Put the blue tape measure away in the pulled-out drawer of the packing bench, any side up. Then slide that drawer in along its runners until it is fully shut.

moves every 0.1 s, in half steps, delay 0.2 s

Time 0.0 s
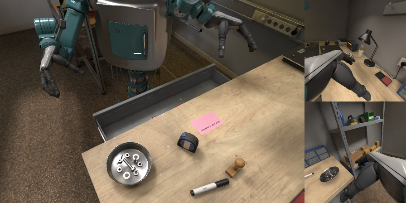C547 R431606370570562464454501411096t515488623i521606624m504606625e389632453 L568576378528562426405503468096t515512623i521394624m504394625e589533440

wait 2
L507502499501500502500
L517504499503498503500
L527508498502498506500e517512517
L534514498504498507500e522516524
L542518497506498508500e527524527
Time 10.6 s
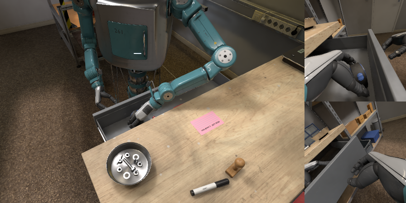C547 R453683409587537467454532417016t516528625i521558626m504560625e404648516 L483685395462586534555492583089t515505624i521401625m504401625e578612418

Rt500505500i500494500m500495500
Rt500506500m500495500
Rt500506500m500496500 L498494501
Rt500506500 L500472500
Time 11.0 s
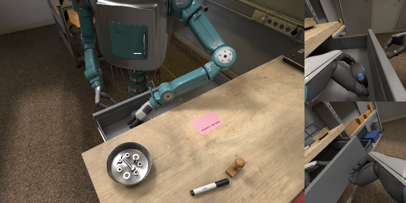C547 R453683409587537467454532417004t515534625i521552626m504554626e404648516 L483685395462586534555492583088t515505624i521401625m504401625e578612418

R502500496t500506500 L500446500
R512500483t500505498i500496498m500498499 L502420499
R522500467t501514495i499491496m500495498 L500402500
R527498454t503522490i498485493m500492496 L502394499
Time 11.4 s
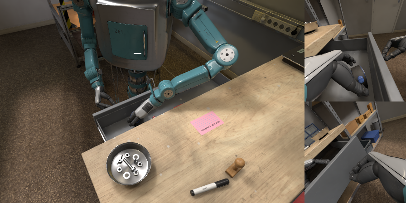C547 R453683409587537467454532417000t515540625i521551626m504551626e405649514 L483678395462586534555492583088t515505624i521401625m504401625e581607418

R531500449t505533483i498478489m501489494 L502394499
R542498435t506533482m501491494 L511396494500502500500
R555500419i501482490 L524404485t500504500i500497500m500497500e527440504
R562496411t507528486i500486492m502494496 L545414473t501508499i500494500m500492500
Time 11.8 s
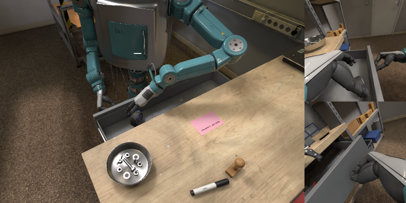C547 R458683400587538467455532417000t511541624i519546624m503547624e411651504 L483655395462586533555492583088t515505624i521401625m504401625e585596417

R562494411t508531483i499483490m501491495e548498410 L563428467i500494499
R560496412e530492404 L575442459
R559496411e517484398 L581454454t500501500
R559496411t508530484m503492495e516474394 L586460453
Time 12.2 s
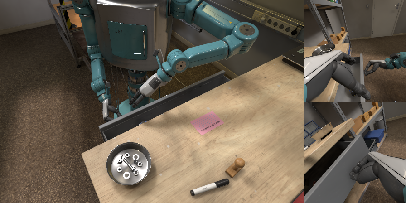C547 R469684382587537467455532417000t512543623i520546624m503548624e419651486 L494638389462586533555492583096t515512623i521395625m504394625e593585423

R559496414e516466394 L581464457
R552496424m502491495e518462405 L562470465
R542496435e521462418 L542480476
R534496447m498489494e524460431 L522492489
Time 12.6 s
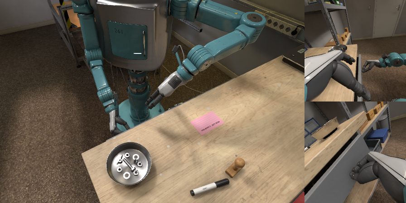C547 R480684365587537467455532417000t512543623i520546623m507550625e422645464 L510629380462586533555493583096t515512623i521395625m504394625e599581430

R529496453e524460441 L507498496
R522496464e522466454
R518496472e519474466
R514496479e517474470
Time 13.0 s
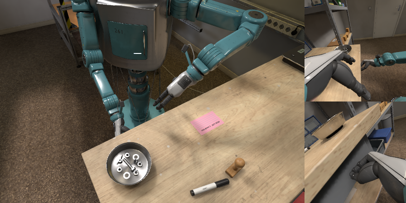C547 R487684355587538467455532417000t512544623i520545623m506550625e426637452 L514628378462586534555492583096t515512623i521395625m504394625e599581431

R510500484e514476476
R504502492i498482490e509486485
R502502496e505496496
Re504500499
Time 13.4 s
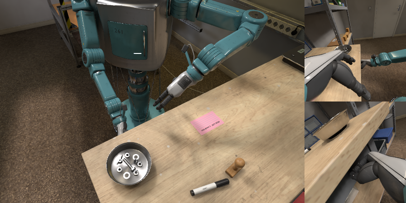C547 R489683351587537467455532417000t512544623i520545623m506550625e428633447 L514628378462586534555492583096t515512623i521395625m504394625e599580431

hold
Ri498484491
R500498503
R488498520e475524526
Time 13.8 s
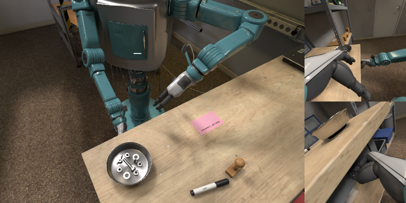C547 R489683350587537467454532417000t512544623i521545623m506550625e429633447 L514628378462586534555492583096t515512623i521395625m504394625e599581431

R473498543t507528485i498485491m499490494e447542546
R456496567t504508497i500503501m499504500e422550566
R451488579t502471504i502535505m499532504e415548577
R450484585t499448501i503553501m499548502e421538580
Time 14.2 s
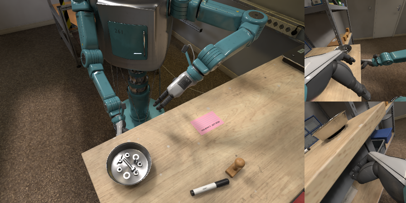C547 R486683356586538467454532417000t513544623i521547624m507550625e419640456 L514628378462586534555492583096t515512623i521395625m504394625e599580431

R452482578t501448500i500549498m499544500e431528574
R462484562t501466496i498530495m498524498e447516559
R474488541m498514497e465508539
R488494520m499507498e481502518
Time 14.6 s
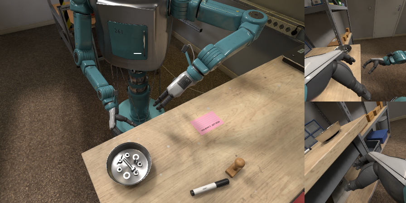C547 R475679373586538466454532417086t514497625i523598626m506597627e405647471 L514628378462586534555492583096t515512623i521395625m504394625e599581431

hold
R500500500
hold
hold
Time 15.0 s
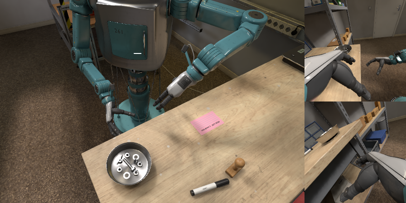C547 R473678377587537467454532417096t515488623i521606624m504606625e403647474 L514628378462586534555492583096t515512623i521395625m504394625e599580431

hold
hold
hold
hold
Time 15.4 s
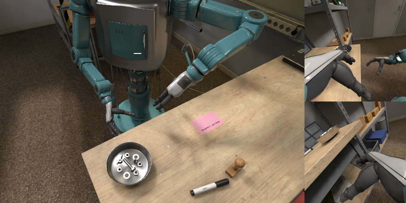C547 R473678377587537467454532417096t515488623i521606624m504606625e403647474 L514628378462586534555492583096t515512623i521395625m504394625e599580431

hold
hold
hold
hold
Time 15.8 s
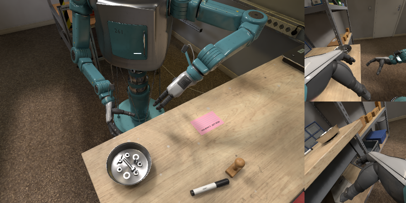C547 R473678377587537467454532417096t515488623i521606624m504606625e403647474 L514628378462586534555492583096t515512623i521395625m504394625e599580431

done
